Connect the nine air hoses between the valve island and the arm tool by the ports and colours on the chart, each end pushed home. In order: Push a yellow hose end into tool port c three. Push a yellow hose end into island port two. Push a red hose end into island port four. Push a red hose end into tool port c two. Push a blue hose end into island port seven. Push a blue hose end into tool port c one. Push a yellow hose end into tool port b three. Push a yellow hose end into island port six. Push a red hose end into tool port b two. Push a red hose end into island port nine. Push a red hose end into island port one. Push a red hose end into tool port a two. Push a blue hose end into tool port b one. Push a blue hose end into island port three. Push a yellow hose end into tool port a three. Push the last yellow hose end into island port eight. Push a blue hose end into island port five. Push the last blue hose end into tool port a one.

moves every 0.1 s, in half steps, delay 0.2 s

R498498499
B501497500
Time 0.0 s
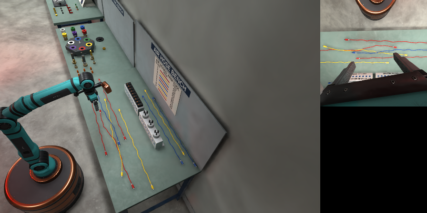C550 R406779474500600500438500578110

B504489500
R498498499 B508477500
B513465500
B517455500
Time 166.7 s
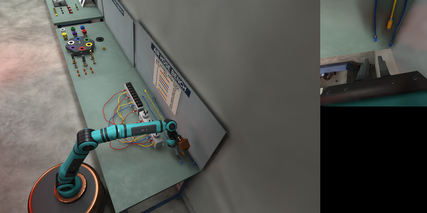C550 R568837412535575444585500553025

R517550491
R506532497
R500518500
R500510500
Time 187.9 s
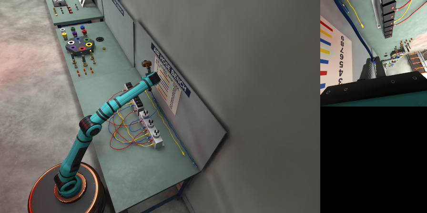C550 R494783557474565571406500466013

R494354430521526503500
R490356430521526503500
R482358427520526502500
R476360426518526501500
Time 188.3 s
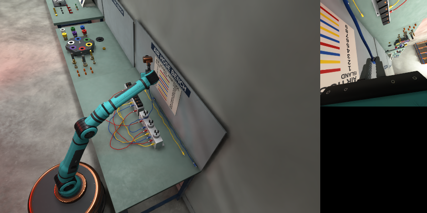C550 R494761547483556581402500480013

R461364427512526500500
R450370427509526501500
R431380431504526500500
R413392434503526499500
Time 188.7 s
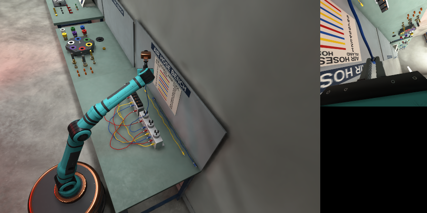C550 R490740535494548587400500493013

R394414439501526498500
R377436445501526498500
R364462452500526500500
R356488461500524500500
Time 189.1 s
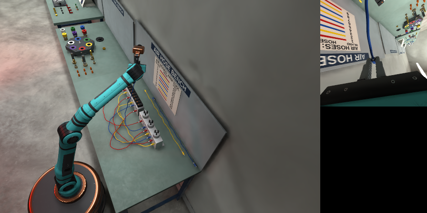C550 R478724525506547588400500507013

R356514470498524499500
R357536476498524499500
R363556481498526499500
R367572486500526500500
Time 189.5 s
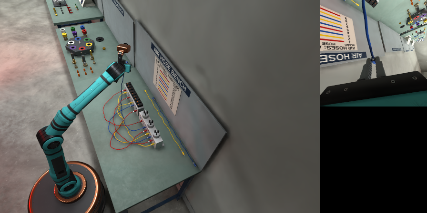C550 R456722520518547587402500521013

R376590491497524501500
R385602496496524502500
R394612499494524503500
R401618503491526504500
